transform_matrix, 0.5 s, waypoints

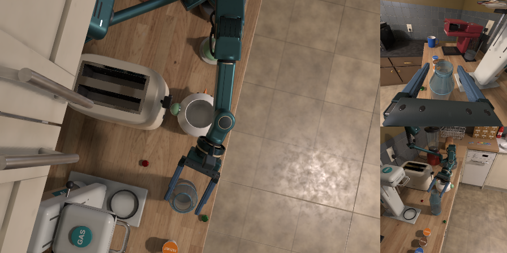R 457 -419 210, 52 -79 -32, -83 -55 0, 72. Camera 355 -339 1019, -6 4 -100, 52 86 0
matrix: 0.180 -0.834 0.521 0.457 -0.270 -0.552 -0.789 -0.419 0.946 0.001 -0.325 0.210; gripper: 0.072

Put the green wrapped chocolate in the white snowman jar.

matrix: 0.182 -0.834 0.520 0.458 -0.276 -0.551 -0.787 -0.419 0.944 0.000 -0.331 0.210; gripper: 0.018
